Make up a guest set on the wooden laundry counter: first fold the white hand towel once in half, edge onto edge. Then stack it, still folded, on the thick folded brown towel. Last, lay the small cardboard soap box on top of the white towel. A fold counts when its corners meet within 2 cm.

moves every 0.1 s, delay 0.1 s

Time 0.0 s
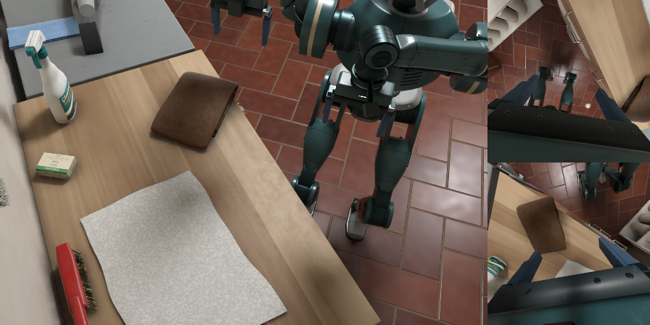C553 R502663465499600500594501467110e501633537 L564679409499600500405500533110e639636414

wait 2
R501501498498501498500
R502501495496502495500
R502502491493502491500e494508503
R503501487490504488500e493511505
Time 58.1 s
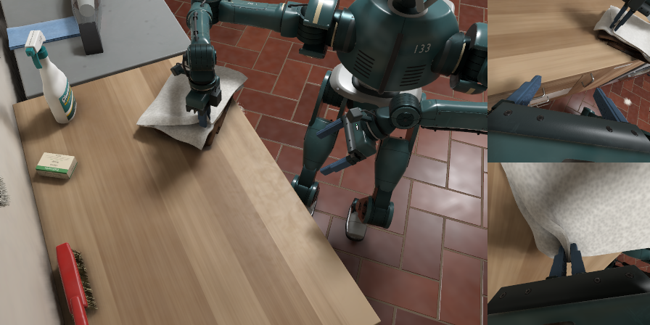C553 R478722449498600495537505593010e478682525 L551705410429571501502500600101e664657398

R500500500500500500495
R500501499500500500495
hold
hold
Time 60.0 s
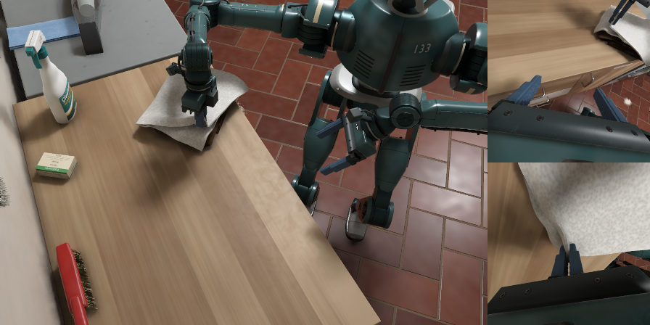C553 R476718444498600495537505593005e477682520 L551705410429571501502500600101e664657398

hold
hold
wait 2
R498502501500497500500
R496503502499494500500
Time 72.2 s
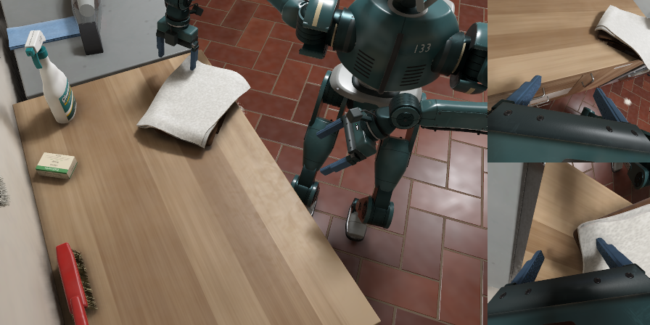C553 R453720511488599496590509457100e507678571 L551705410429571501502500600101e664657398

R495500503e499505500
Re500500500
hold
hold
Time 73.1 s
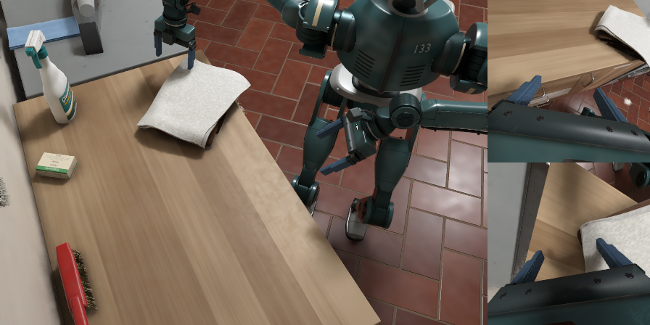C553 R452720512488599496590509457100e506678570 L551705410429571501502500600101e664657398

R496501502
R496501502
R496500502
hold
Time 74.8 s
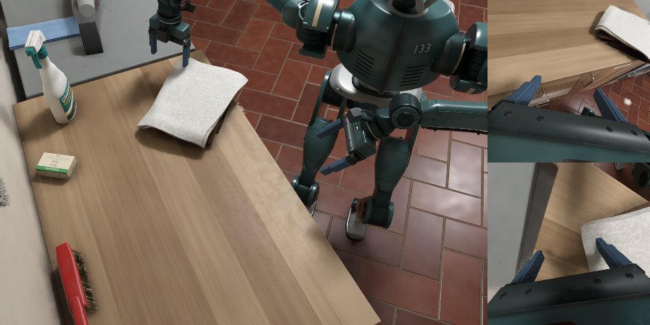C553 R448720514488599496590509457100e505678570 L551705410429571501502500600101e664657398

R496476494502497502504
R492475487504493503500
R487476481506489504504
R484479476508486505500e477491476
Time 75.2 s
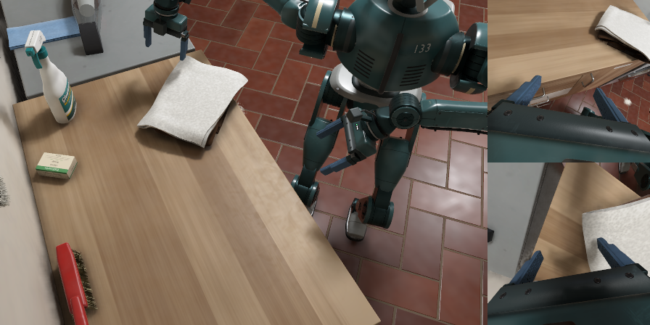C553 R445710510485599499592513463108e502676567 L551704410429571501502500600101e664657398

R483482474510485506500e478487474
R482486472510485506500e478491472
R482490472510485506500
R482495472509484507500
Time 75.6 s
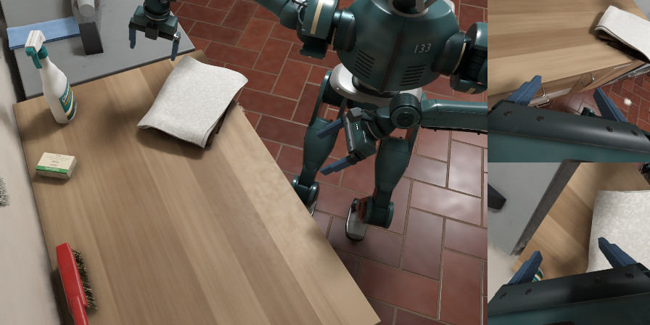C553 R438703499477597509596524486108e492672555 L551704410429571501502500600101e664657398

R482498473509484507500
R482500473509485507500
R482500473509485507500
R482500473509485507500
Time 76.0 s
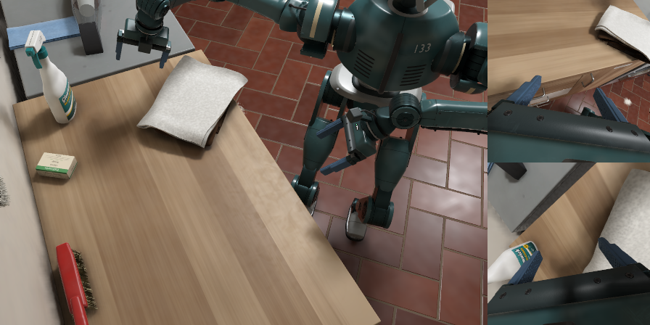C553 R430702487465593515594533512108e484674543 L551705410429571501502500600101e664657398

R482500473509485506500
R482500472509485506500
R482500472510484507500
R482500473510484507500
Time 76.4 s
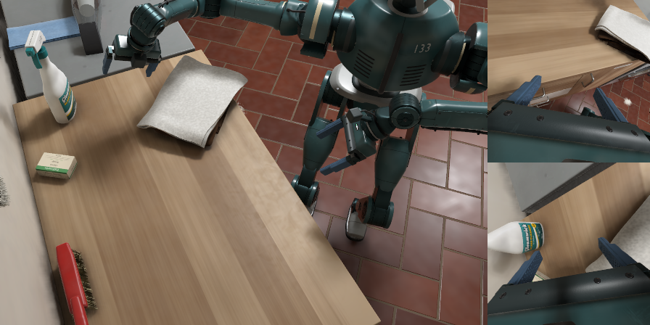C553 R423702476454587518585537537108e479680531 L551705410429571501502500600101e664657398

R482500473509485507500
R482500472509485507500
R482500473509485507500
R483502474509484507500
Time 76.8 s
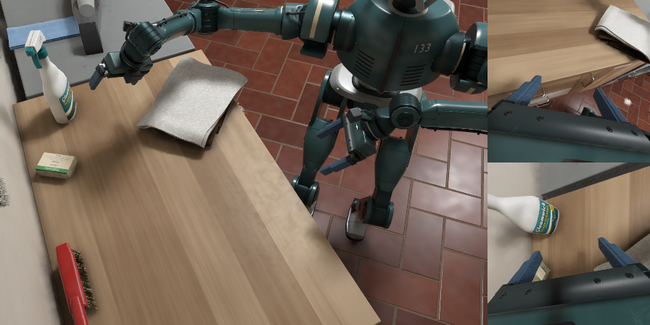C553 R416702464442580518571538560108e477686519 L551705410429571501502500600101e664657398

R484503475509484507500
R484504475509485507500
R484505475509485506500
R484506475509485506500
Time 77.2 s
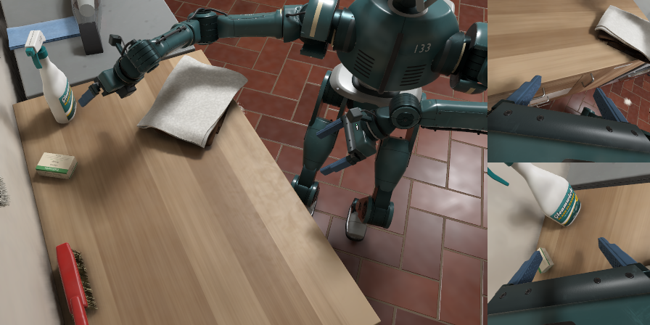C553 R409704454432572514552534579108e476689511 L551705410429571501502500600101e664657398

R484505475509484507500
R484505475509484507500
R484505475509485507500
R484505476509485506500
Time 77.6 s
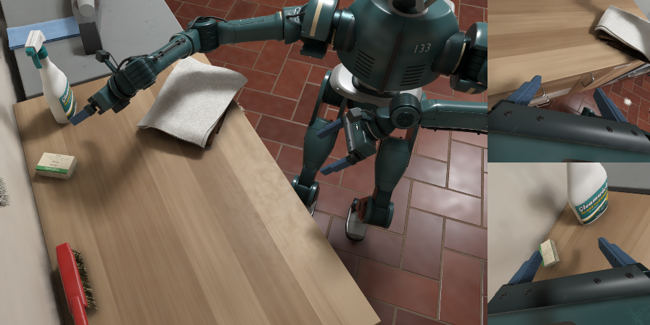C553 R402706443423564507529525592108e476691505 L551705410429571501502500600101e664657398

R484505476509485506500
R484505476509484506500
R484505475509484507500
R484505476508485507500
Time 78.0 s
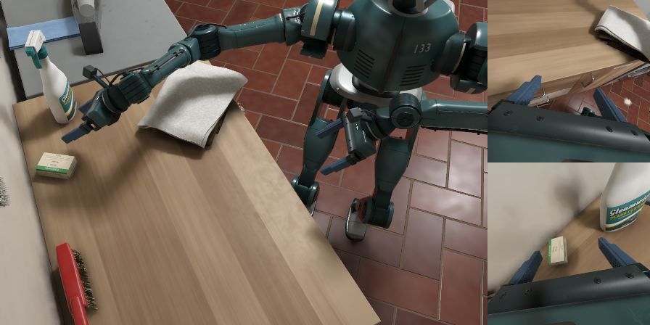C553 R395708433418557497506513599108e477692499 L551705410429571501502500600101e664657398

R485506476508486506500
R486512478507488505500
R488518481505491504500
R490523485
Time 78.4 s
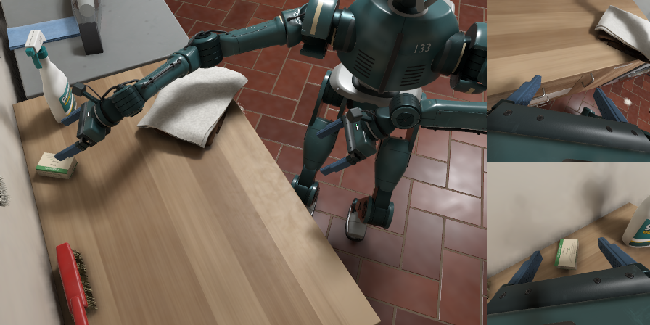C553 R389712423415551487486501599108e479693492 L551705410429571501502500600101e664657398

R493525488
R495521492500500500500
R497514495
hold
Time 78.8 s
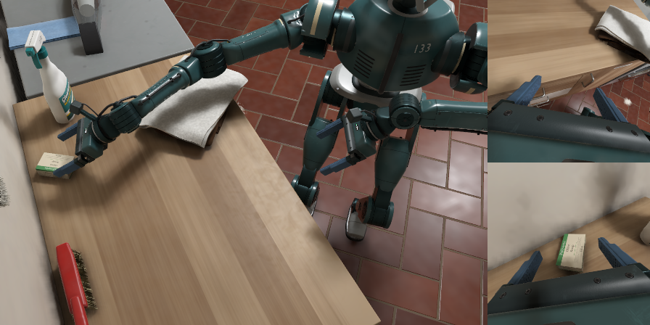C553 R386720419415550486484500599108e481696485 L551705410429571501502500600101e664657398

R500502499
hold
hold
R498506499500498500500
R496513499500497500500
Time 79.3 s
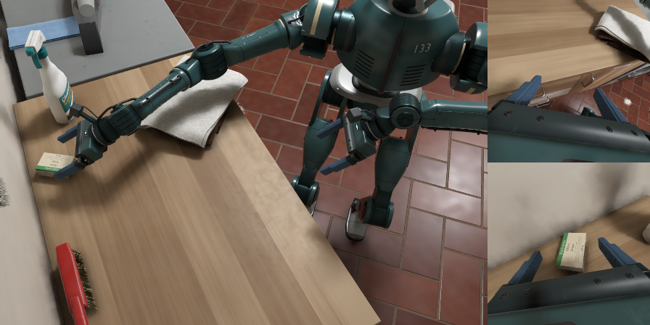C553 R386722418414550486484500599108e481696483 L551705410429571501502500600101e664657398

R496518499500497500500
R496519499500498500500
R497516499
R499512499
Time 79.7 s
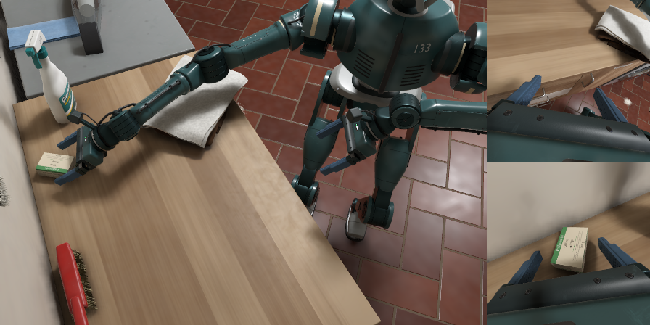C553 R384729418415550483480500598108e482698482 L551705410429571501502500600101e664657398

R500506500
hold
hold
R500500500500500500493
hold
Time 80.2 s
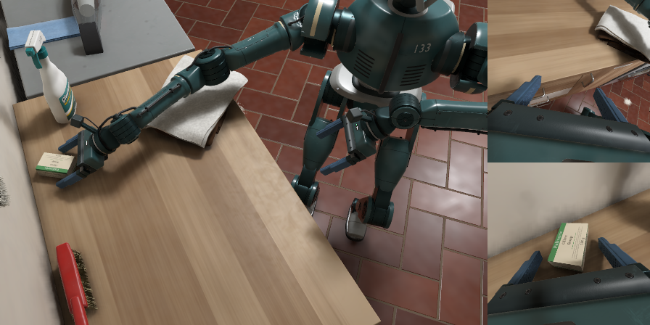C553 R384732418415550483480500598108e483699481 L551705410429571501502500600101e664657398

R500500500500500500493
R500500500500500500493
R500500500500500500493
R500500500500500500493
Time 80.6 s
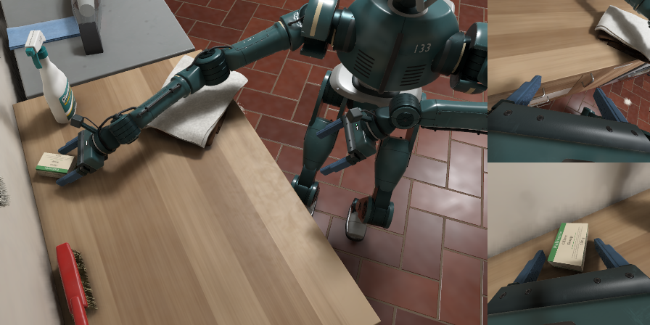C553 R384732418415550483480500598094e483699481 L551705410429571501502500600101e664657398

R500500500500500500493
R500500500500500500493
R500500500500500500493
R500500500500500500493
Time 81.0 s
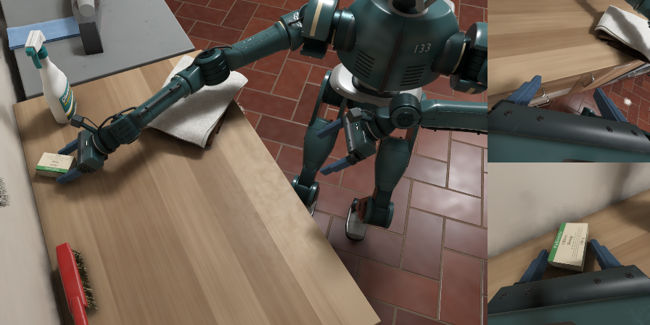C553 R384732418415550483480500598080e483699481 L551705410429571501502500600101e664657398

R500500500500500500493
R500500500500500500493
R500500500500500500493
hold
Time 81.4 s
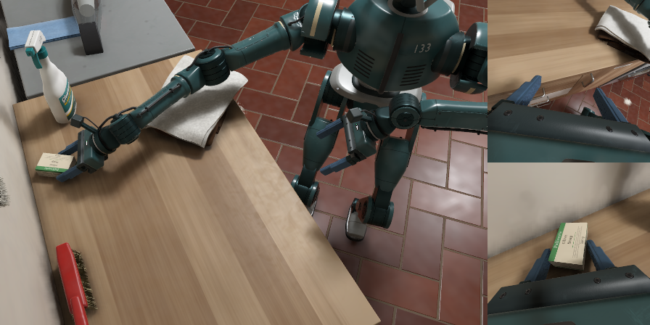C553 R384732418415550483480500598067e483699481 L551705410429571501502500600101e664657398

R500500500500500500493
hold
R500500500500500500493
hold
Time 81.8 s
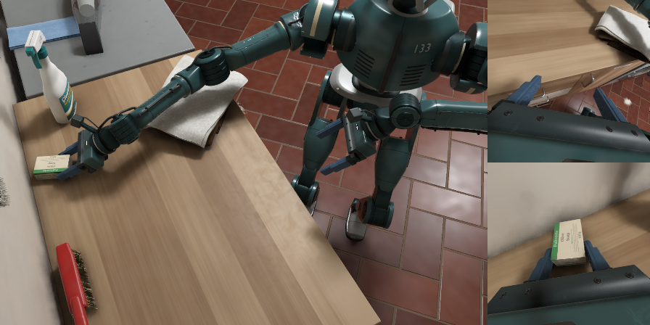C553 R384732418415550483480500598058e483699481 L551705410429571501502500600101e664657398

hold
R500500500499500500493
hold
R499500500500500500493
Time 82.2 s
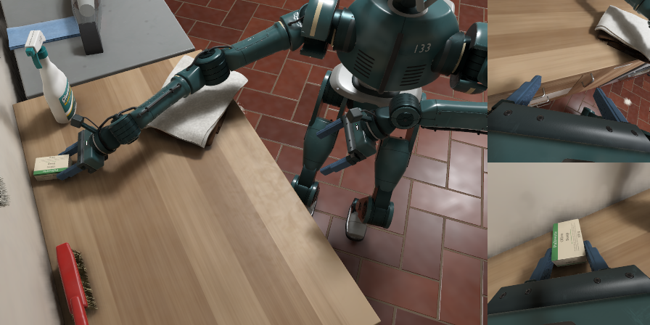C553 R384732418415550483480500598056e483699481 L551705410429571501502500600101e664657398

hold
R500500500
hold
hold
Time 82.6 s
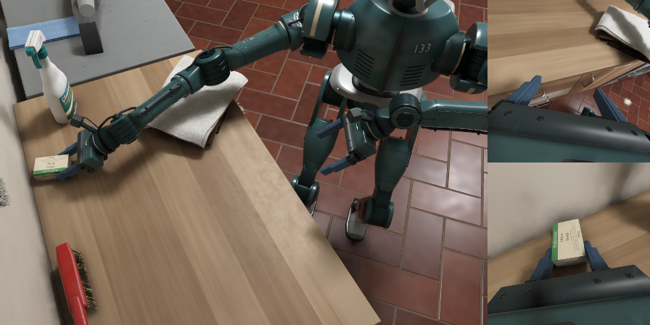C553 R384732418415550483480500598055e483699481 L551705410429571501502500600101e664657398

hold
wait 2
Re502507498
Re504510497
R500500500e505510496
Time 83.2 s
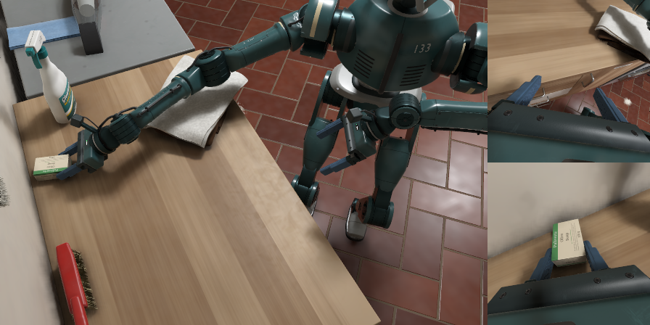C553 R384732418415550483480500598055e483700481 L551705410429571501502500600101e664657398

Re505509495
R499499500e506508495
Re505508494
Re506508495
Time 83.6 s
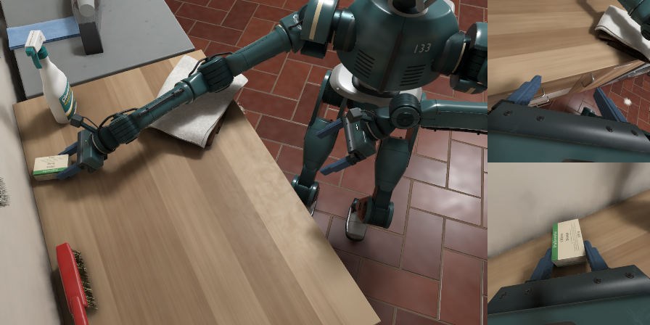C553 R384732418415550483480500598055e485704479 L551705410429571501502500600101e664657398

Re507508494
R500499500e507507493
Re507506493
Re506505493
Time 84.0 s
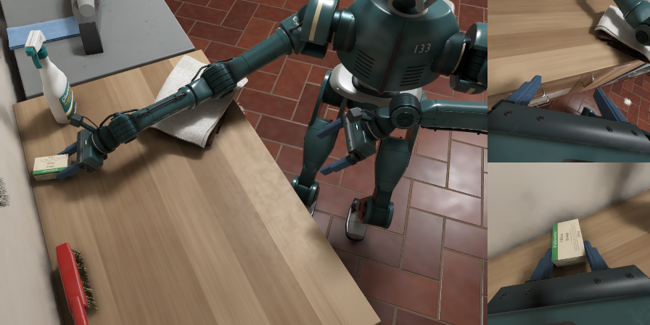C553 R384732418415550483480500598055e488707476 L551704410429571501502500600101e664657398

R500500500e507505492
Re508505491
Re508504490
R499499501e508502490
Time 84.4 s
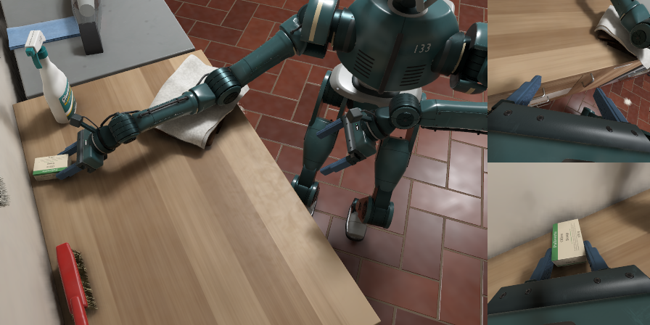C553 R384732418415550483480500598055e490709472 L551705410429571501502500600101e664657398

Re508501490
Re508500490
Re507500491
R501498500e507500491
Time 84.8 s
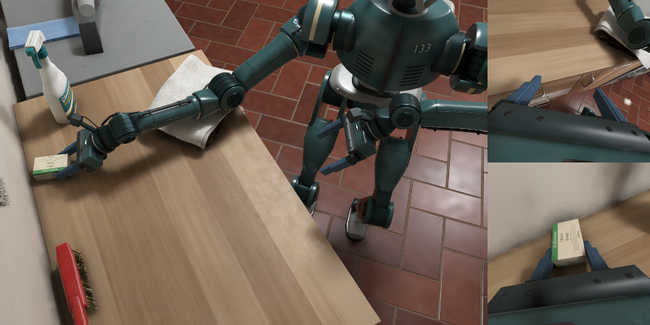C553 R384732418415550482479500598055e493710468 L551705410429571501502500600101e664657398

R502494501e506502494
R504487502
R508480503
R514475505500501500500
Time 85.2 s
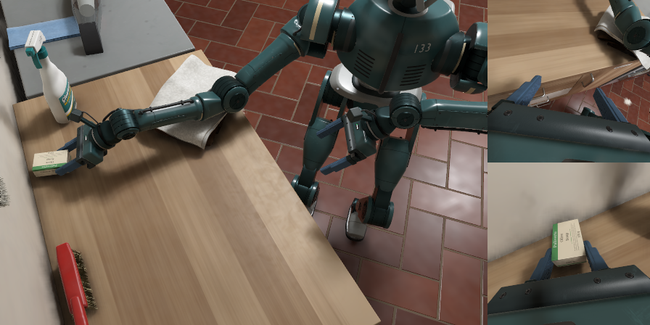C553 R385727419415550483480500598055e495710466 L551704410429570501502501600101e664657398

R521477508500502499500
R523481514501504499500
R526470523500506500500e507520507
R535467525500507501500e504520514
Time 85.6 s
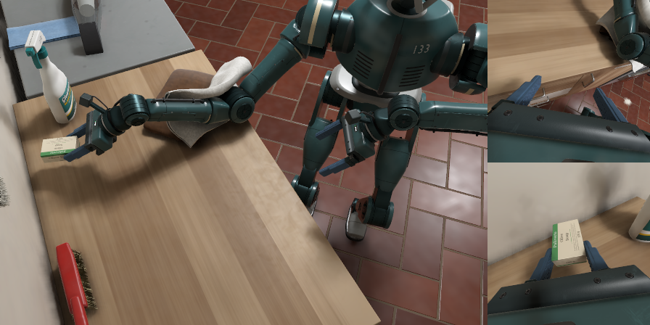C553 R394717424415550486484500599055e500718464 L551705410429571501502500600101e664658398

R538480524500508500500e509523512
R540498527501510499500
R540517528502511497500
R494505501500500500500 L493503499
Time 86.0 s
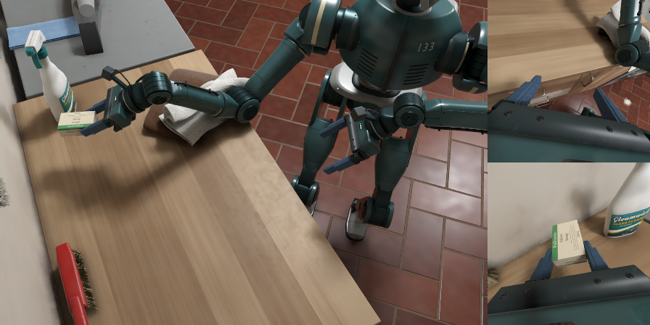C553 R405704431413548491491502600055e502724468 L553704410428570501502500600101e664657398

R495503502
hold
L492500499
hold
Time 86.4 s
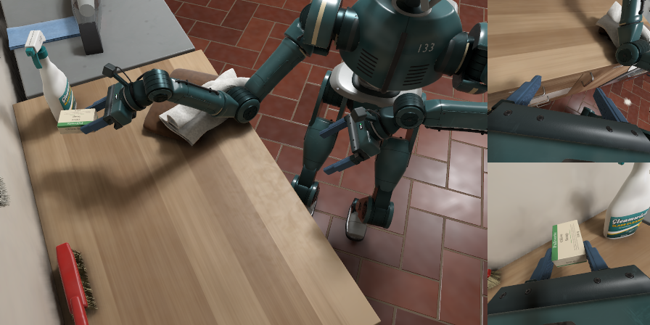C553 R406702431412547491491503600055e502724468 L553704410428570501502501600101e664658398

R492507499500500499500
R493503499
R494501499
R497499499
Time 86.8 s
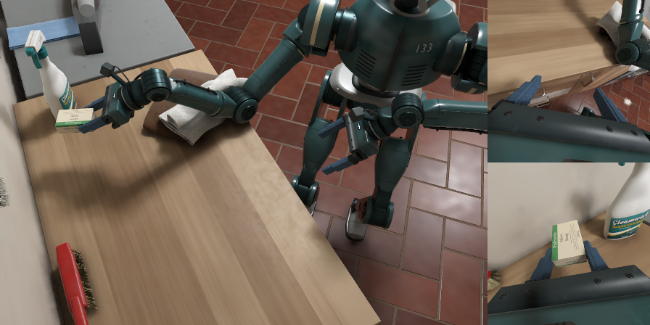C553 R405702431412547491492503600055e502723468 L552704410429570501502501600101e664658398

R497500499
hold
hold
hold
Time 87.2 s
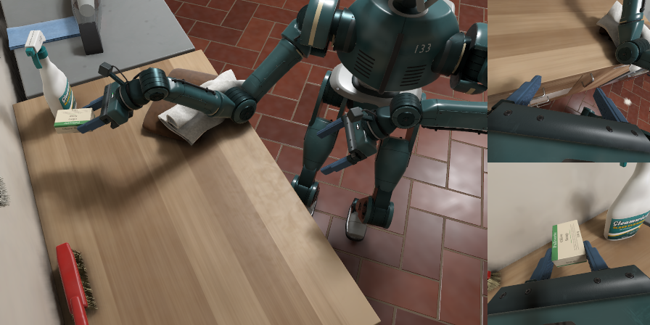C553 R404701431413548491491503600055e501722467 L551704410429570501502500600101e664657398

R499501500
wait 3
R500498500 L499498500
R500492500e500491500 L499491500e500491500
R499483500e500482500 L500484500e500483500
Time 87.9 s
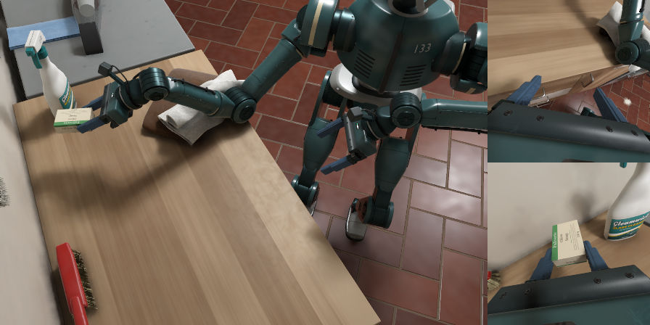C553 R404701431413548491491503600055e501722467 L551703410429571501502500600101e664657398

R500477500e500477500 L500478500e500477500
R501473500e499475499 L501474500e500477500
R500474500e499475499 L500474500e500477500
R500475500e499476500 L500476500e500477500
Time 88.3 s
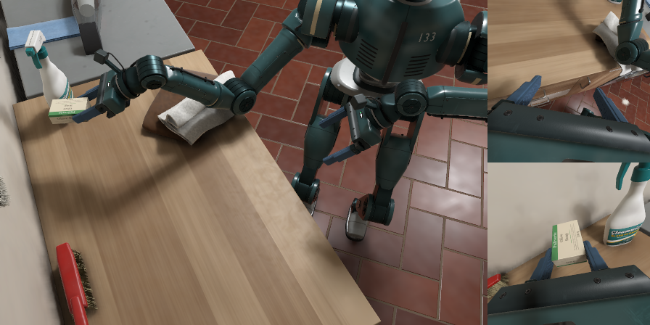C553 R404690431413548491491503600055e501713467 L551693410429570501502500600101e664649399

R500479500e500478500 L500479500e500478500
R500478500e500478500 L500478499e500477500
R500478500e500478500 L500479500e500478500
R500478500e500478500 L500479500e500478500
